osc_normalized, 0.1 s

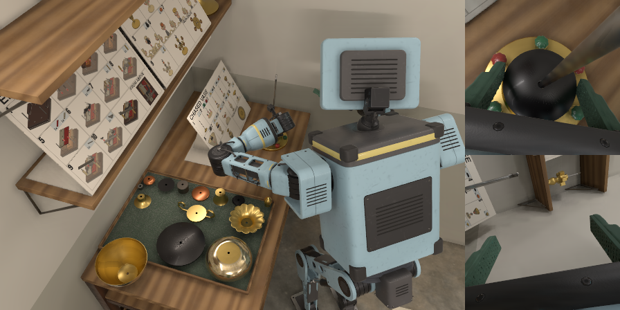R 477 -34 341, 62 70 34, -23 -25 94, 110. L 552 141 59, 63 -4 -78, -5 -100 0, 87. Base. Camera -591 700 1274, 64 -21 -74, -32 -95 -1

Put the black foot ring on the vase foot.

[0.000, 0.000, 0.000, 0.000, 0.000, 0.000, -0.99, -0.002, 0.006, -0.023, 0.000, 0.000, 0.000, -0.40, 0.000, 0.000, 0.000]
